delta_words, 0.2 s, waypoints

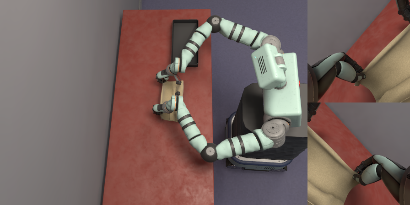R -81 1669 832, 0 100 0, -99 0 10, 0, tips 13 35 103, 18 46 104, 3 46 104. L -101 1670 644, 0 100 1, 99 0 -10, 0, tips 12 -30 105, 17 -42 105, 3 -39 105. Base. Camera 2528, -7 92 39, 100 8 0

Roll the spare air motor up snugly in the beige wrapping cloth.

R right 1 away 1 tipaway 0t500506498i499494498m500497500 L up 1 near 1 tipaway 0t502486495i500510496m500504498 B500500500
